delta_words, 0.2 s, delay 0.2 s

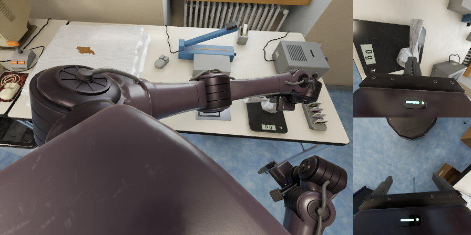R 323 603 74, 0 100 -1, -50 0 87, 110. L 428 619 441, 4 88 47, 8 -47 88, 2. Camera 1455, 0 87 49, 100 0 0

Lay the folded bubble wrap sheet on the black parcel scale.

R right 1 near 1 L left 3 down 46 near 47 tipaway 0 close 1
